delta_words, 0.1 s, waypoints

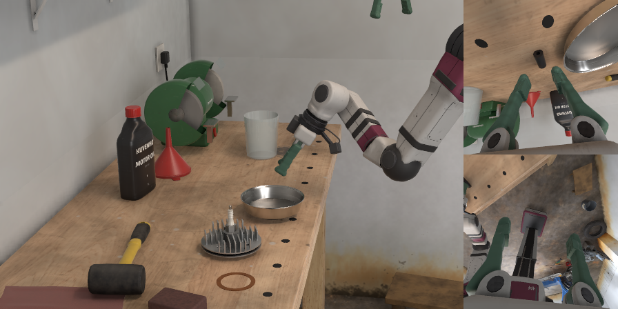R 415 296 2060, 0 100 0, 84 0 55, 100. L 113 629 1802, -52 85 11, -21 0 -98, 39. Camera 707, -1 31 95, 100 3 0

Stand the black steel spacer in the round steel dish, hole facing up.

R right 0 L left 2 down 5 tipright 1 open 3
